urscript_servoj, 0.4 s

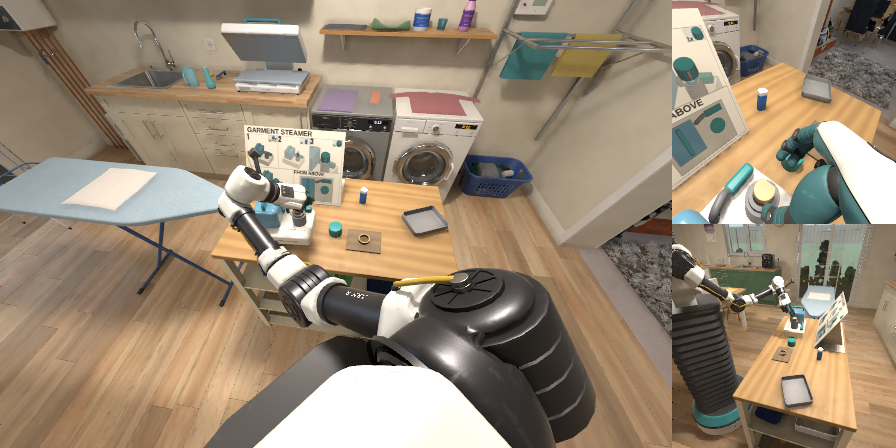R joints 39 -10 66 -54 -103 119, 566 -278 176, 37 -20 -90, -47 -88 1, 50, tips 15 15 124, 24 79 125, 6 80 125, -10 41 66, -21 40 60. Torso joints 457. Base. Head -38 49. Camera 54 -50 696, 52 -40 -76, -61 -79 0
servoj([0.6780, -0.1824, 1.1485, -0.9397, -1.7921, 2.0839])
rq_move(123)
set_thumb([0.015, 0.015, 0.124])
set_index([0.024, 0.079, 0.125])
set_middle([0.006, 0.080, 0.125])
set_ring([-0.010, 0.041, 0.066])
set_little([-0.021, 0.040, 0.060])
set_torso([0.457])
set_base([0.000, 0.000, 0.0000])
set_head([-0.6598, 0.8569])

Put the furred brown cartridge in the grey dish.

servoj([0.6836, -0.1612, 1.0316, -0.9019, -1.7218, 2.1717])
rq_move(128)
set_thumb([0.015, 0.016, 0.124])
set_index([0.024, 0.078, 0.125])
set_middle([0.006, 0.079, 0.125])
set_ring([-0.010, 0.041, 0.067])
set_little([-0.021, 0.039, 0.060])
set_base([0.000, 0.000, 0.0001])
